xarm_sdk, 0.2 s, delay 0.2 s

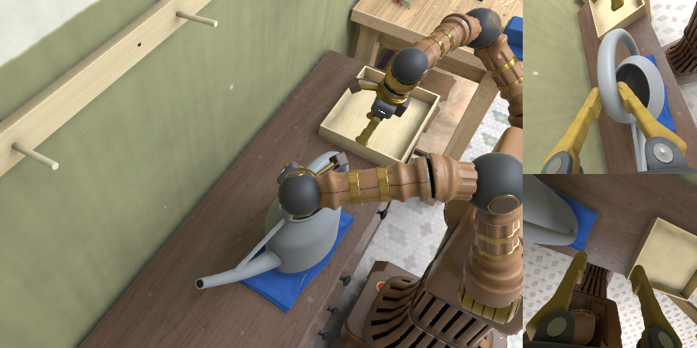R 414 12 258, 21 3 -98, 12 -99 -1, 70. L 455 266 310, 24 -65 -72, -94 4 -35, 21. Camera 237 814 1106, 30 -51 -80, -85 -53 2
right.set_servo_cartesian([414.4, 12.5, 257.6, -179.5, -12.2, 7.0])
right.set_gripper_position(599)
left.set_servo_cartesian([455.3, 265.8, 309.5, -154.4, -36.8, -108.3])
left.set_gripper_position(178)

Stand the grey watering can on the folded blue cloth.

right.set_servo_cartesian([413.8, 12.3, 257.8, -179.5, -12.3, 7.0])
left.set_servo_cartesian([456.5, 274.6, 301.3, -154.4, -36.8, -102.8])
left.set_gripper_position(0)
